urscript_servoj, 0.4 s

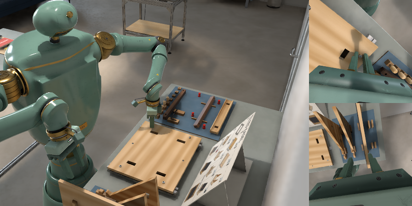R joints 95 59 -71 112 127 -119 77, 472 -279 315, 26 5 -97, 27 -96 2, 45. L joints 58 74 -85 131 88 -89 -55, 301 305 52, 1 0 -100, -61 79 0, 15. Torso joints 391. Base. Camera 1084 -680 1037, -51 65 -56, 78 63 2
servoj([1.6514, 1.0258, -1.2343, 1.9534, 2.2211, -2.0769, 1.3405]) # right
rq_move(151) # right
servoj([1.0155, 1.2829, -1.4793, 2.2946, 1.5318, -1.5600, -0.9527]) # left
rq_move(219) # left
set_torso([0.391])
set_base([0.000, 0.000, 0.0000])

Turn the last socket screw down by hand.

servoj([1.0049, 1.2808, -1.4664, 2.2930, 1.5371, -1.5703, -0.4445]) # left
set_base([0.000, 0.000, 0.0001])
